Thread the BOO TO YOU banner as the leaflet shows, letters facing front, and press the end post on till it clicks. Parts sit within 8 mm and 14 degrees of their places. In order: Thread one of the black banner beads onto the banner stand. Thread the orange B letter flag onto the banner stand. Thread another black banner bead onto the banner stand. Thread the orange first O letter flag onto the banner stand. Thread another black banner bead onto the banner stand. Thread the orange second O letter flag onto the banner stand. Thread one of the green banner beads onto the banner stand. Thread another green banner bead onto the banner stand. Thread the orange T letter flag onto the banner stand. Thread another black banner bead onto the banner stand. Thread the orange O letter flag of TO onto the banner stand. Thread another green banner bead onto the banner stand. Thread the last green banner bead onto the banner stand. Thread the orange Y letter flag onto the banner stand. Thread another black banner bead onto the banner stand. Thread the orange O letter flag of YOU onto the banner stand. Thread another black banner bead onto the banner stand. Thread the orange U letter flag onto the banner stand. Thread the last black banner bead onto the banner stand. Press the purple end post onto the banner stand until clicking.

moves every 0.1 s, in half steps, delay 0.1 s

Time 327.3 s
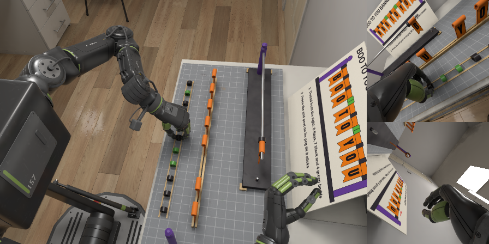C554 R557649315591489541458473587006t515536624i521558625m504558625r487558622l472560609e450662266 L482702384500600500401500515005t515467624i516439625m507456572r490460563l479460558e433665460

Lm500500497r500500497l500500498
Li501510497m500500497r500500497l500500498
hold
L498496498m500500497r500499497l500499498
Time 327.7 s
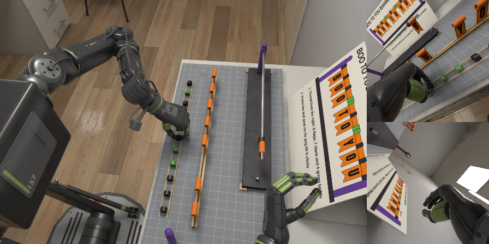C554 R557649315591489541458473587006t515536624i521558625m504558625r487558622l472560609e450662266 L482702384500600500401500515005t515467624i516439625m507456569r490460560l479460555e433665460

L498492498
L498488498m500500497l500499498e504490500
L498480498
L496472498m500499498r499499499l500499498
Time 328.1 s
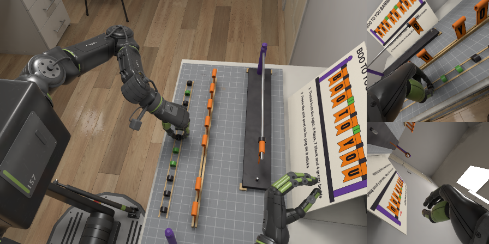C554 R557649315591489541458473587006t515536624i521558625m504558625r487558622l472560609e450662266 L482701384500600500401500515005t515467624i516439625m507456565r490459557l479459553e433664460

L496464498
L498454498
L500444498m500500499r500498499
L502436494
